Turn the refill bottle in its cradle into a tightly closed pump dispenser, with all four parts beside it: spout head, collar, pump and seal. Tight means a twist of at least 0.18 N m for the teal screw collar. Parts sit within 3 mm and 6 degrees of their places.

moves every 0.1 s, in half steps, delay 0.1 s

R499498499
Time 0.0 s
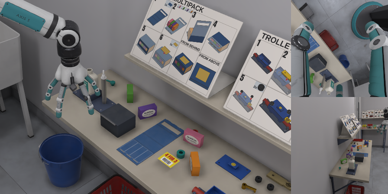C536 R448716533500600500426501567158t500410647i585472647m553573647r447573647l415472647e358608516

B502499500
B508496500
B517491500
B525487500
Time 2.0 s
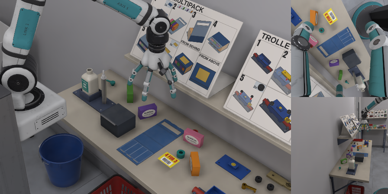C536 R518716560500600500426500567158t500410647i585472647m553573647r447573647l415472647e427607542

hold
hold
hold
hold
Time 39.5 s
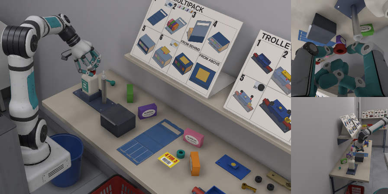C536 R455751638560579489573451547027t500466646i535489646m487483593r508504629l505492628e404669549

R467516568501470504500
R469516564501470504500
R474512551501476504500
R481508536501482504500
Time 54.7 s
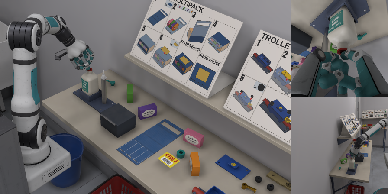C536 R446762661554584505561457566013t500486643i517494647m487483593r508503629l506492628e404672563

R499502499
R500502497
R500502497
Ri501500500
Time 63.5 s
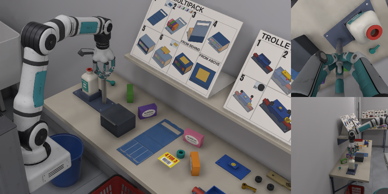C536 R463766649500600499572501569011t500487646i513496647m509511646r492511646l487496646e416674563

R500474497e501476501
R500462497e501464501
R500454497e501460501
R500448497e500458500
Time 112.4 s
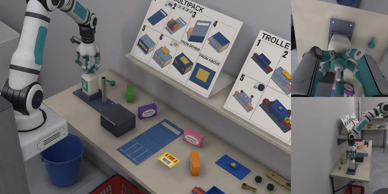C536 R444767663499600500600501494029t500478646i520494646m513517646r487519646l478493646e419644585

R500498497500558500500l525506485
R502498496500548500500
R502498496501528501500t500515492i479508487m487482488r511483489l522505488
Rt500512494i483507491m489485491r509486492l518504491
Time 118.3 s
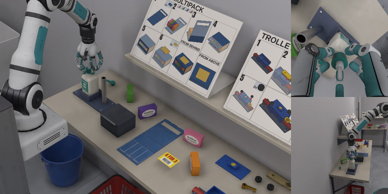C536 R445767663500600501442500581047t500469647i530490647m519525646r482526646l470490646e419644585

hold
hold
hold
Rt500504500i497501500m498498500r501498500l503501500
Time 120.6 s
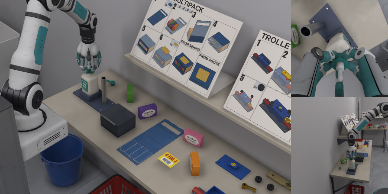C536 R445767663500600500434500575030t500479646i521494646m514519647r486519646l479493646e419644585

R500498497500556500500
R500498497500560500500
R500498497500560500500t500514492i482505490m488482489r512485490l517507490
R500500497500558500500t500513493i483504491m489483490r512486491l515507492
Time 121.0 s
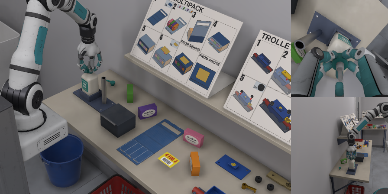C536 R445767663500600500468500595030t500479646i521493646m514519647r486519646l479493646e419644585

R500500497500558500500
R500498497500550500500t500514493i482506491m487483489l517506491
R500498497501538501500t500515492i481507489m485482488r512483489l518505490
R500498497501522501500t500516491i480508488m484482487r512482489l519505489
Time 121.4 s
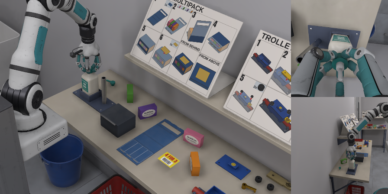C536 R445767663500600499509501600030t500479646i521492646m515518647r487520646l478494646e419644586

Rt500518490i478510487m482480485r513480487l521505488
Rt500519490i477510486m481480484r513479486l522505487
hold
R500498497501502499500i478511486m480480484r513478486
R500498497501514499500
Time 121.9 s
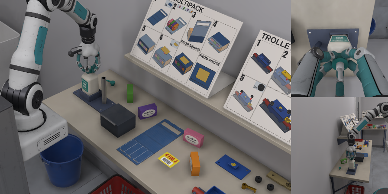C536 R445767663499600500518500598030t500479646i520492646m515518646r487520646l479494646e419644585

R502498496500526500500
R503498497500532500500
R501498499500532500500
R500498497500520500500
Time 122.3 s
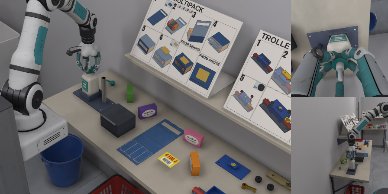C536 R445767663500600500533500594030t500479646i520492646m515518646r487520646l479494646e419644585

R500498497500508500500i479513486m479481484r513478486l522503488
hold
hold
R501498499500516500500
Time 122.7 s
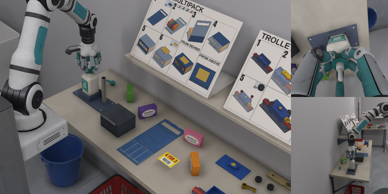C536 R445767663500600500541500591030t500479646i520492646m516518646r487520646l479495646e419644585

R501498499500532500500i479514486m478482484r512477486l522502488
R500498497500538500500
R500500497500536500500
R500500497500524500500t500519489i479515486m477482483l522501488
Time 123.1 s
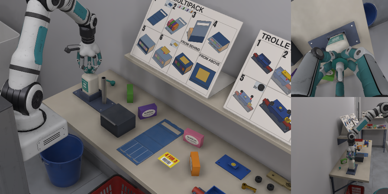C536 R445767663500600500557500582030t500479646i520491646m516518647r487520646l479495646e419644585

hold
Ri480516486m476483483r511477486l523500488
hold
R503498497500506500500
R503498497500514500500i480517486l523499488
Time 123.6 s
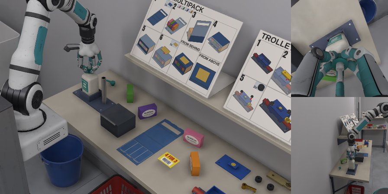C536 R445767663499600500564500577030t500479646i520491646m515519646r487520646l479495646e419644585

R500500497500522500500
R500500497500524500500i481518486m476483483r510476486
R500500497500524500500
R502500496500518500500
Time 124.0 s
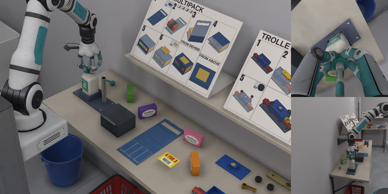C536 R445767663499600500572500569030t500479646i520492646m515519646r487520646l479494646e419644585

Ri481519485l523498488
hold
hold
R500498497500518500500m475483482r509475485l523497488
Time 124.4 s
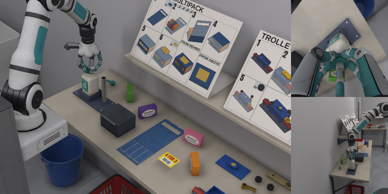C536 R445767663499600500577500564030t500479646i521492646m515519646r488520646l479495646e419644585

R500498497500534500500
R501498499500540500500
R501498499500542500500i481520485l523496488
R500498497500542500500
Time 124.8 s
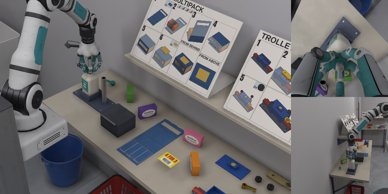C536 R445767663499600500588501547029t500479646i521492646m515518646r488520646l479495646e419644585

R500498497500538500500
R501498499500526500500i482521486m473485483r506473485l523495488
hold
hold
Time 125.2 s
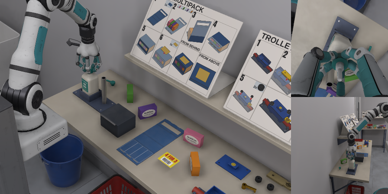C536 R444768663499600500596501528029t500480646i520492646m516517646r489521645l479495646e419644586

R500496497t500514492i484513490m479486487r507480489l518500492
Rt500505498i495505498m493496497r501492498l506499498
R500494497t500499500i501500500m500501500r499500500l500499500
R500490497r499500500l500499500
R501484499t500500499i501501499r499500499l500499499
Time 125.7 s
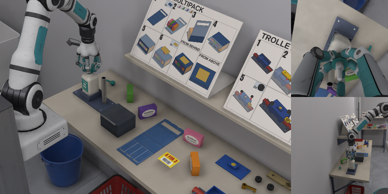C536 R444767663499600500596501527032t500478647i521490647m518517647r489523646l477495646e419644585

R500478497t500500499m500501499l500499499
R499472496t500498499i502500499m501502499r498502499l498498499
R499468496t500492500i507499500m503507500r494505500l494496500
R501464499500492500500m502507501r493504501
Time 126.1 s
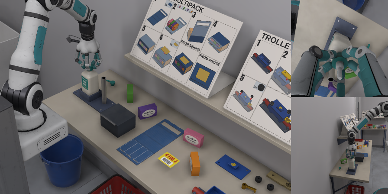C536 R444762663499600500596501526036t500476646i523491646m518519646r488524645l476494645e418642584

R503462497500482500500i505500501m500504501r495502501l496498501
R504458499500474500500r498499501
R501458499500472500500
R501474499500482500500
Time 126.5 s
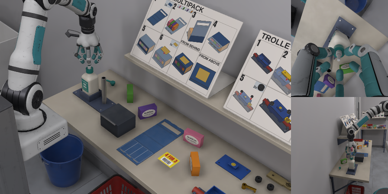C536 R445754664499600500592500540047t500469646i529490647m519525647r482526646l471491646e417640580

R500492497
hold
hold
R504488502500486500500
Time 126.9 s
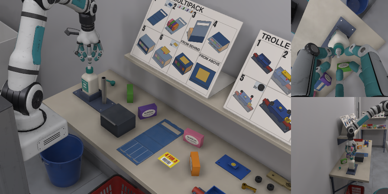C536 R445752664499600500589501545046t500469646i529491647m519525647r482525647l471491646e417639579

R508480506500472500500
R512486510500466500500
R518496514500464500500
R520500517500464500500
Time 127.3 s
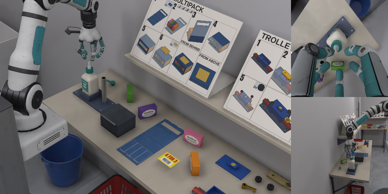C536 R447750666499600500578501562046t500469646i529491647m519525647r482525647l471491646e417640580

R519500515501464499500
R521500514501464499500
R521500514500464500500
R519500515500464500500
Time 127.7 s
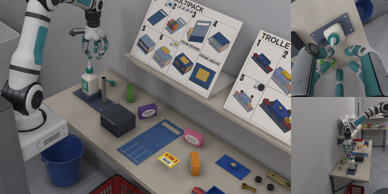C536 R452750670500600500558500581046t500469646i529491647m519525647r482525647l471491646e419642583

R516502515500464500500
R518504514501464499500
R519510515501464499500
R520516517500464500500
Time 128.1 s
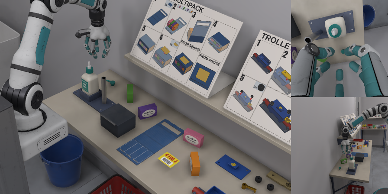C536 R456751674500600500533500594046t500469646i529491647m519525647r482525647l471491646e422645587

R522524518500464500500
R522526518501466499500
R522528515501466499500
R521530514500464500500
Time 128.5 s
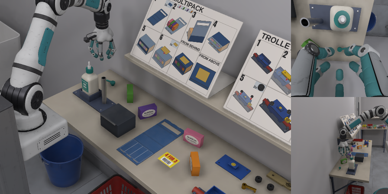C536 R461757678501600500507500600046t500469646i529491647m519525647r482525647l471491646e425650592

R519528515500464500500
R518528516500464500500
R518528516503464500500
R518530516503464500500
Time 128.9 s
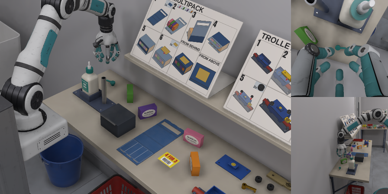C536 R465764682500600499479501598046t500469646i529491647m519525647r482525647l471491646e428656597

R519530515500464500500
R516534512500464500500
R512538508501464499500
R510542505501464499500
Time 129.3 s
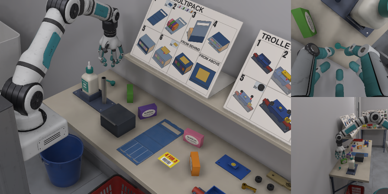C536 R469772686500600500453500588046t500469646i529491647m519525647r482525647l471491646e431663602

R510546505501464499500
R508548506500466500500
R508548506500466500500
R507546505501464499500
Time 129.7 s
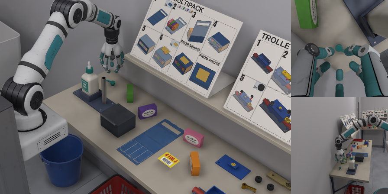C536 R471782688500600499431501573046t500469646i529491647m519525647r482525647l471491646e433670606

R507544505501464499500
R506536503500472500500
R503524500500480500500
R500510497
